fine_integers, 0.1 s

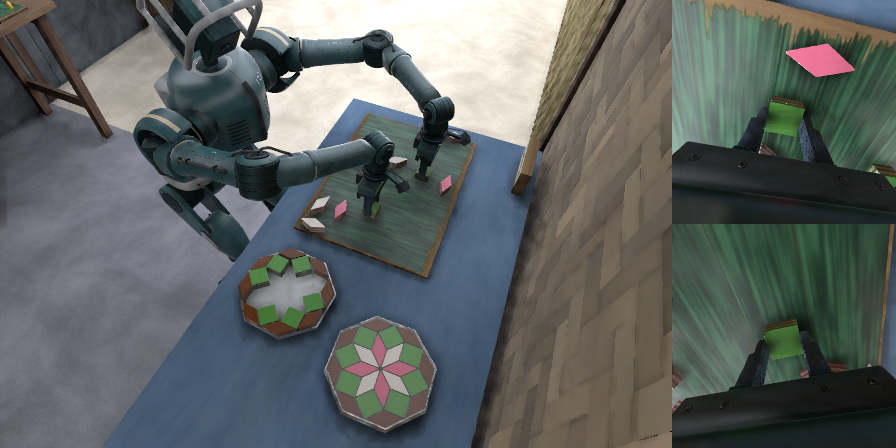R 494 -1 41, 0 -1 -100, 2 -100 0, 41. L 574 197 40, 0 0 -100, 3 -100 0, 41. Base. Camera 745 -671 902, -28 53 -80, 88 47 0
49422,-79,4088,31364,287,-30,4096,57448,19708,4009,31396,397,-40,4101,0,0,0

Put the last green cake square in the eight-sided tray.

49419,-82,5092,31363,285,-31,3499,57447,19711,4964,31398,397,-36,3681,-4,-22,-3
